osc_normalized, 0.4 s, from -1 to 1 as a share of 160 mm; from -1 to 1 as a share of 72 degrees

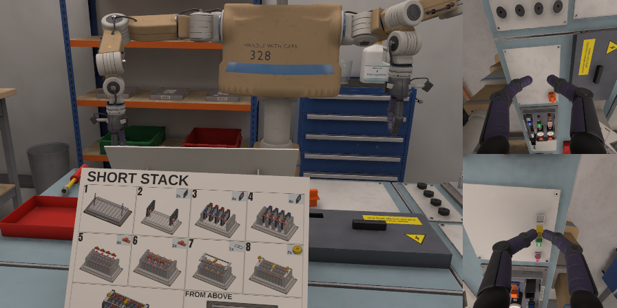R 263 -519 74, 1 1 -100, -100 -5 -1, 5, tips 0 -11 145, 0 10 146. L 347 330 226, 0 0 -100, 100 0 0, 24, tips 0 20 146, 0 -20 146. Base. Camera 1551 25 537, -94 -12 -32, -13 99 1

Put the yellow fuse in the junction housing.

[0.003, 0.563, 0.133, 0.002, 0.011, -0.008, 1.00, 0.000, 0.006, -0.004, 0.000, 0.000, 0.000, 0.002, 0.001, -0.001, 0.000, 0.000, 0.000, 0.61, 0.000, 0.000, 0.000, 0.000, 0.000, 0.000, 0.000, 0.000, 0.000]
